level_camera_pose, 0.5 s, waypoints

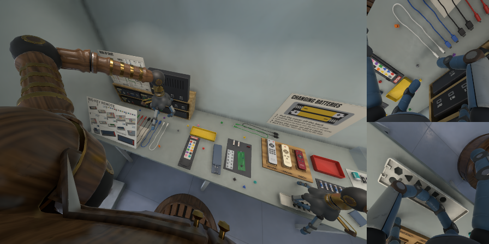R 651 819 57, 0 100 0, -90 0 44, 0, tips 0 -9 162, 122 0 174, 0 9 162, -123 0 173. L -141 648 581, -1 100 -1, -94 0 35, 60, tips 0 40 171, 146 0 158, 0 -40 171, -146 0 157. Base. Head 20 52. Camera 837, 0 78 62, 100 0 0
R663705264500600500410500544000t500500500i500500500m500500500r500500500 L465662395499600499406500535060t500500500i500500500m500500500r500500500 B500500500 E500500

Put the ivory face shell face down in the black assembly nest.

R663704264500600500410500544000t500502498i499500500m500496498r501500501 L465662396500600500406500535060r488500485 E499500
